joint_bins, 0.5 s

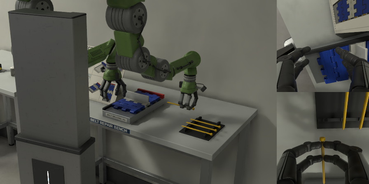R joints 14 14 37 41 144 111 -39, 565 -323 50, 0 0 -100, -98 20 0, 1, tips 18 -9 130, 18 8 130, -18 8 130, -18 -9 130. L joints -20 -15 65 49 138 122 -50, 473 53 91, 0 0 -100, 88 -47 0, 60, tips 18 38 146, 18 -38 147, -18 -44 147, -18 60 147. Torso joints 848. Base. Camera -1158 -752 795, 87 35 -35, 38 -92 1

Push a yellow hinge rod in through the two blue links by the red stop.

108 132 122 128 129 126 150 0 128 128 128 128 128 128 128 128 128 128 128 128 128 128 128 128 128 128 128 120 128 128 128 128 128 128 128 128 128 128 128 128 128 128 128 128
